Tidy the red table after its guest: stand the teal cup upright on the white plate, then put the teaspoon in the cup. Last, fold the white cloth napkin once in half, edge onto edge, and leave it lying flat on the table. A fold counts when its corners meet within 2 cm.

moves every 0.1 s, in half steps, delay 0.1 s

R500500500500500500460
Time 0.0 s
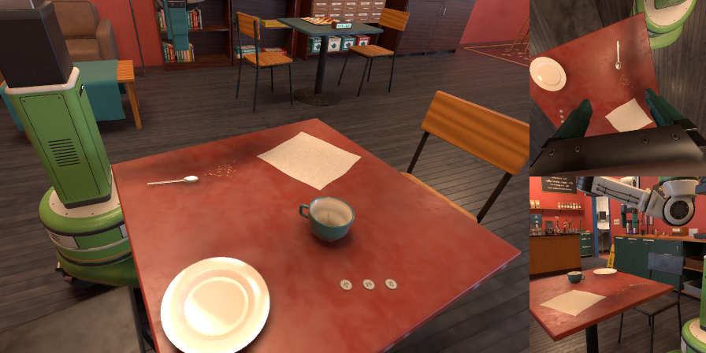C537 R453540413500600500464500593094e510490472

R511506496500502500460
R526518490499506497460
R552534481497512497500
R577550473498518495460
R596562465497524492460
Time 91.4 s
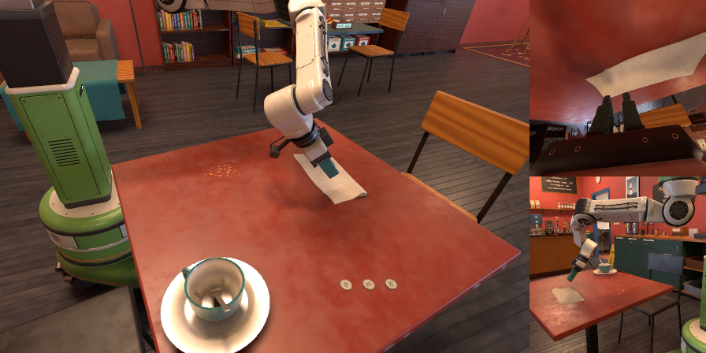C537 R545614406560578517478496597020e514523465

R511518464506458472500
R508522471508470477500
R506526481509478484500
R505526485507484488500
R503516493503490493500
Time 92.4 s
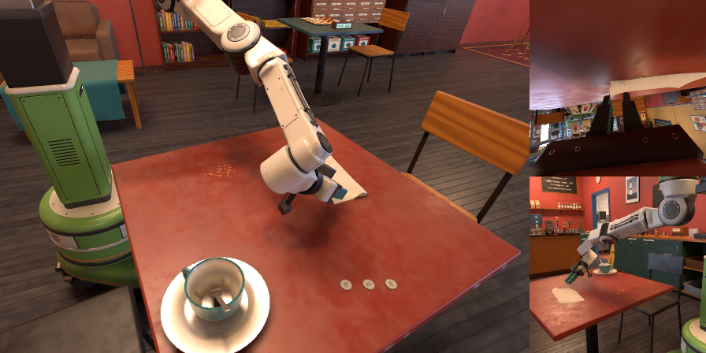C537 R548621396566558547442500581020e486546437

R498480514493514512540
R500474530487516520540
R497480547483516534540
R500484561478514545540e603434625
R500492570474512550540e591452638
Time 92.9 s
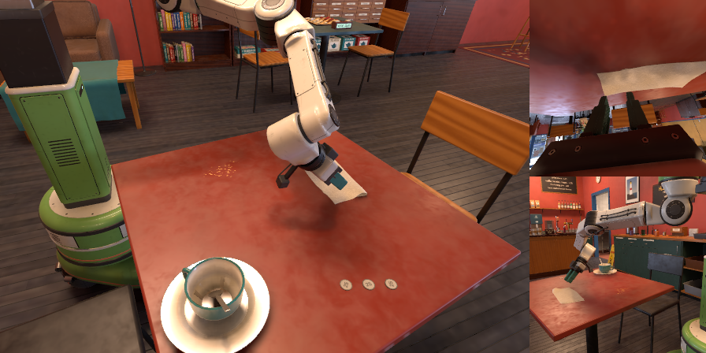C537 R548616403559574532452499588036e505533452

R499500572474510554538e575476648
R501504572474508554500e559502646
R501514568474506554500e541524640
R501528564475506552500e526546620
R502538551480504546500
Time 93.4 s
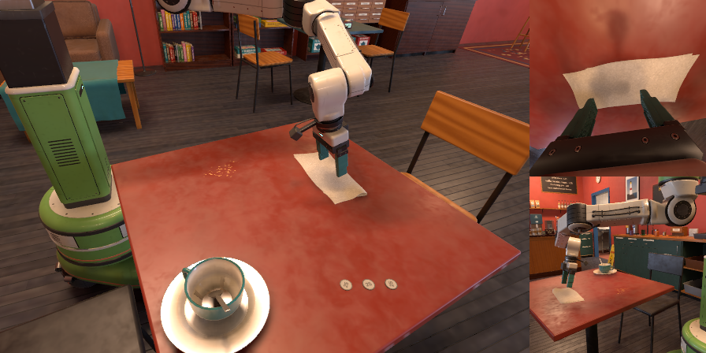C537 R547618421519598509460500592078e523528488

R501542533486502531500
R500538515493502517500
R499532506
R499524502
hold
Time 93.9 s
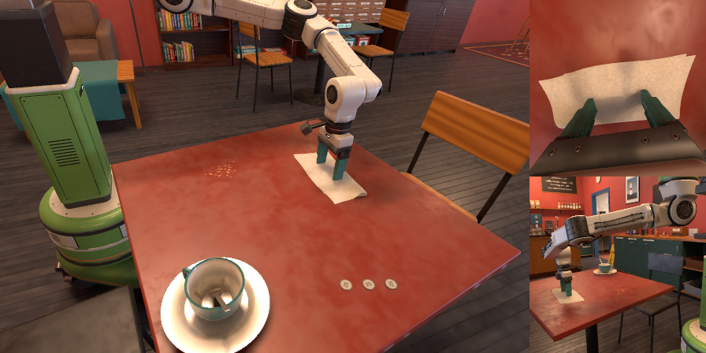C537 R547627427500600500462500592078e523540501

hold
R500500500
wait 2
R500500500
R500502500
R500504500
R499504502
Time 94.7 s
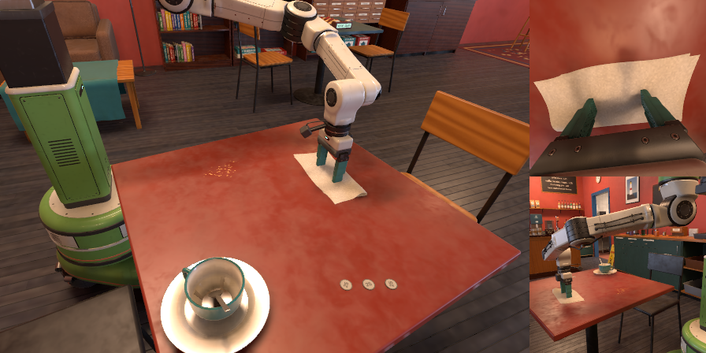C537 R548629427500600500462500592078e523541500

R496504505500504500500
R494504508500510500500
R491502516500518500500
R489502526500524500500
R486502531500530500500
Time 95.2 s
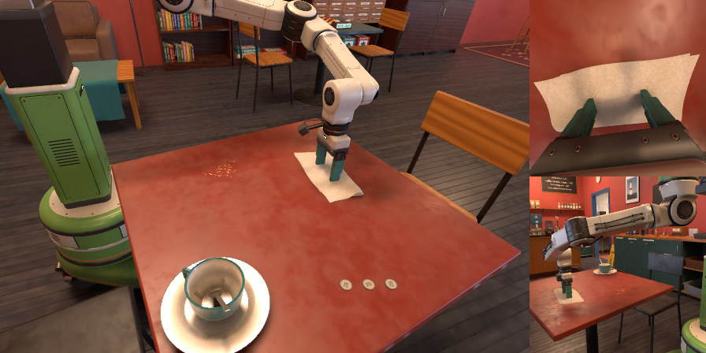C537 R546629429500600500470500595078e523541502

R484502532500534500500
R483502534500536500500
R482502536500536500500
R484502537500536500500
R485502535500538500500
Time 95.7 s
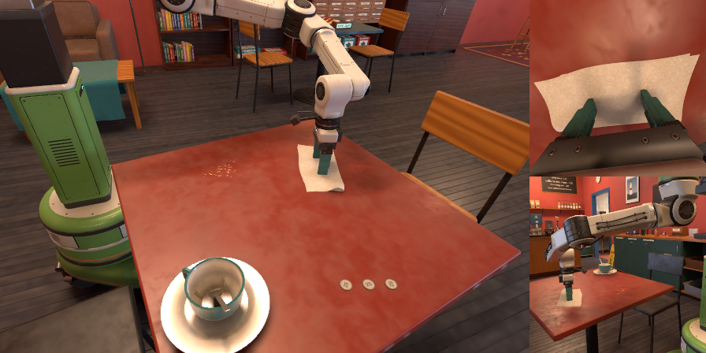C537 R542629437500600500500500600078e524540511

R483502534500538500500
R483502534500536500500
R488502523500522500500
R495502511500510500500
hold
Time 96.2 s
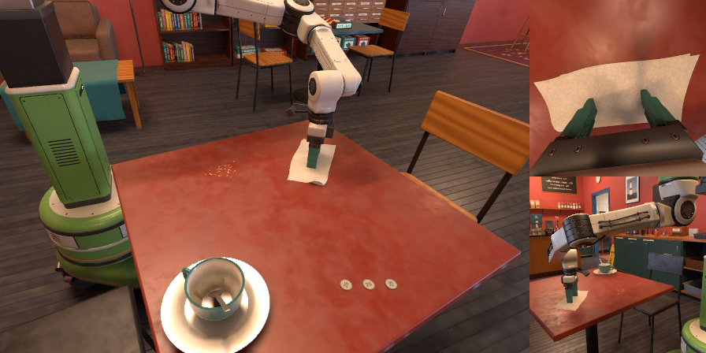C537 R539629444500600500526500596078e523540519

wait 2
R498502504500502500500
R497500507500508500500
R493500517500516500500
R490502524500524500500
R485502529500530500500
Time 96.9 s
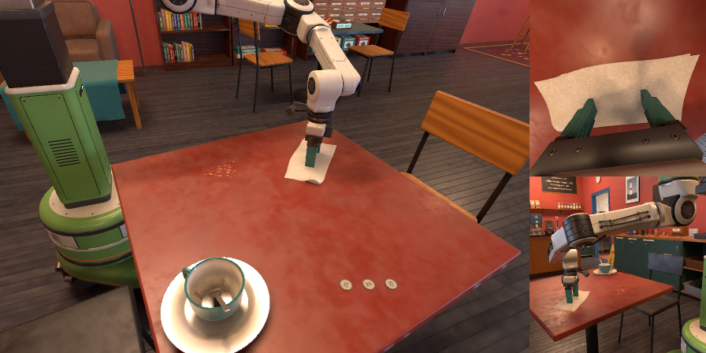C537 R538629446500600500533500595078e523539521

R485502530500532500500
R484502532500534500500
R484502532500534500500
R484502532500534500500
R484502532500534500500
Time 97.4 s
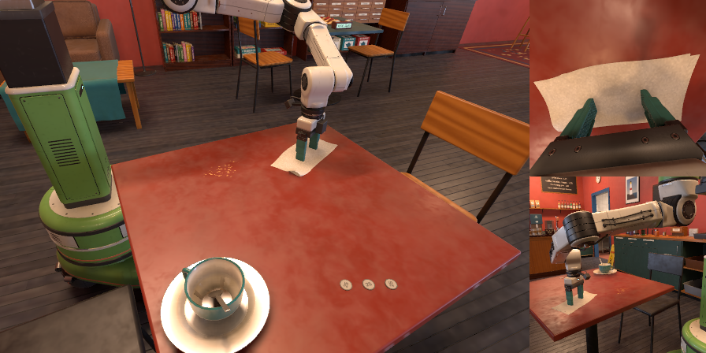C537 R534629453500600500558500581078e522538529

R483502534500536500500
R483502534500536500500
R484502532502534501500
R484502532502534501500
R484502532500534500500
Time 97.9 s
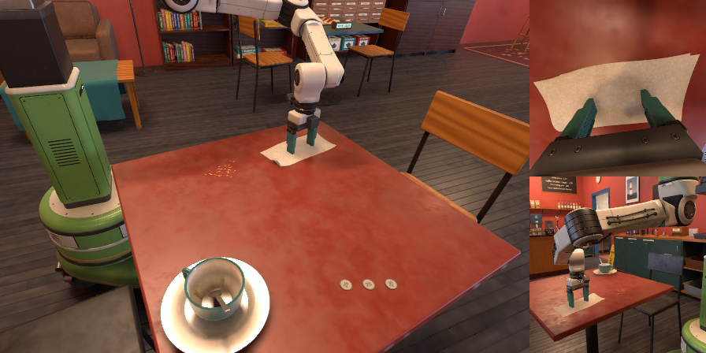C537 R530629461500600500580500560078e520537537

R483502534500534500500
R483502534500534500500
R484502532500536500500
R484502532500536500500
R484502532502534501500
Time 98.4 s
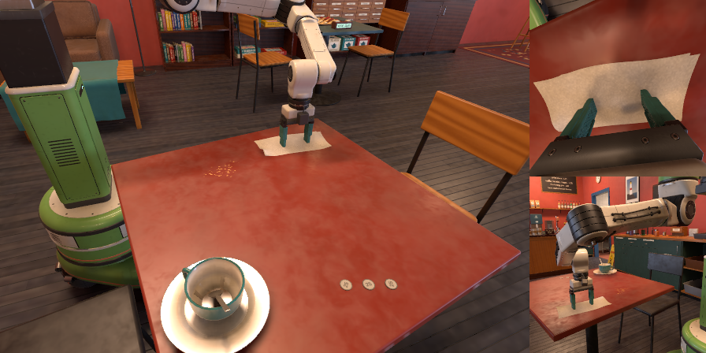C537 R526629470500600500595500532078e517535544

R483502534502534501500
R484502532500534500500
R484502532500534500500
R484502532500536500500
R483502534500534500500
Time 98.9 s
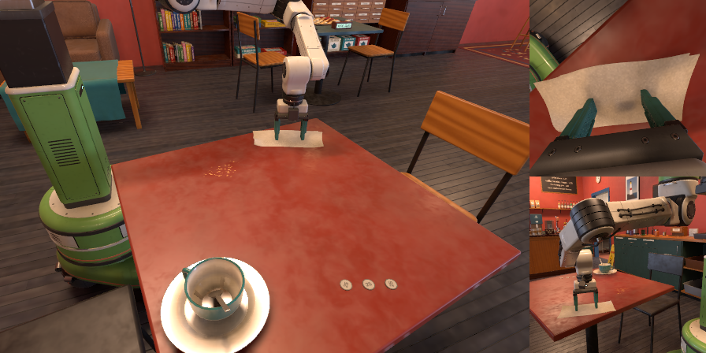C537 R521629478500600500600500502078e515533551

R484502532500534500500
R486502527500530500500
R489502521500522500500
R494502515500514500500
hold
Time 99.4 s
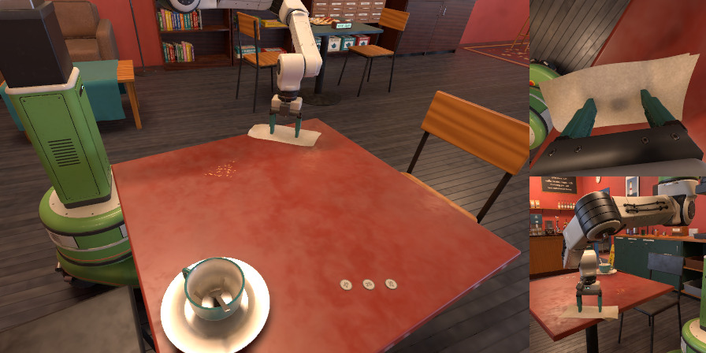C537 R518629485500600500597500475078e511530557

hold
hold
hold
hold
hold
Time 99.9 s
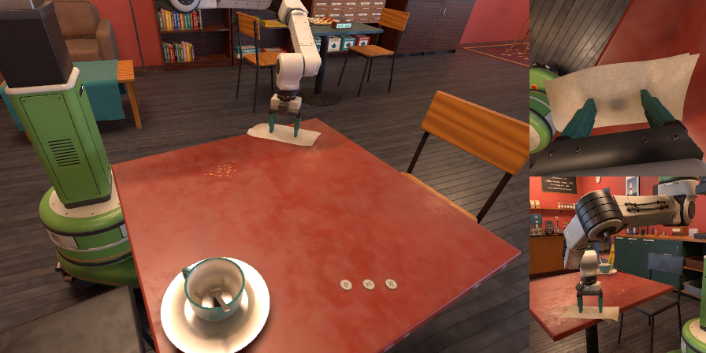C537 R517629485500600500596500472078e511530558

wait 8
R503502497
R506500492
R510500482
R514502473
R518502469
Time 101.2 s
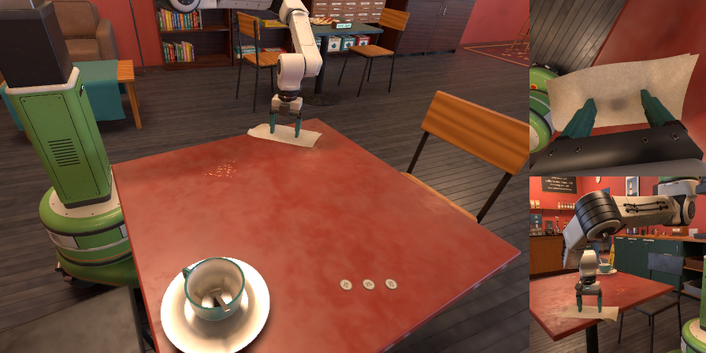C537 R518629484500600500596500472078e512530556

R518502469
R518502469500500500500
R519502467
R517502466
R517504466
